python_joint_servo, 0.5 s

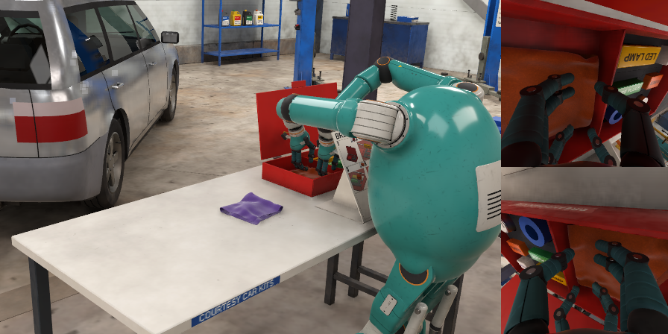R joints 111 30 -111 99 85 -79 -5, 454 -108 53, 21 -43 -88, -4 89 -45, 29, tips 0 -24 146, 12 24 148, -12 21 146. L joints 97 18 -91 49 -60 54 -47, 568 -105 53, 1 -45 -89, 4 -89 46, 29, tips 0 24 145, 12 -23 148, -12 -22 147. Torso joints 476. Base. Camera -873 1507 717, 70 -64 -30, -67 -75 4
right.servo_j([1.929, 0.522, -1.929, 1.722, 1.489, -1.385, -0.079])
right.gripper.move(0.029)
right.move_thumb(0.000, -0.024, 0.146)
right.move_index(0.012, 0.024, 0.148)
right.move_middle(-0.012, 0.021, 0.146)
left.servo_j([1.685, 0.313, -1.593, 0.857, -1.046, 0.943, -0.820])
left.gripper.move(0.029)
left.move_thumb(0.000, 0.024, 0.145)
left.move_index(0.012, -0.023, 0.148)
left.move_middle(-0.012, -0.022, 0.147)
torso.move(0.476)
base.move(0.000, 0.000, 0.000)

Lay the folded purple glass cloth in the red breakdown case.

right.servo_j([2.024, 0.513, -1.801, 1.717, 1.623, -1.448, -0.099])
right.gripper.move(0.027)
right.move_thumb(0.000, -0.023, 0.146)
right.move_index(0.012, 0.021, 0.147)
right.move_middle(-0.012, 0.022, 0.146)
left.servo_j([1.808, 0.499, -1.635, 1.060, -1.003, 1.030, -0.752])
left.gripper.move(0.026)
left.move_thumb(0.000, 0.022, 0.145)
left.move_index(0.012, -0.021, 0.146)
left.move_middle(-0.012, -0.021, 0.147)
base.move(0.000, 0.000, -0.001)
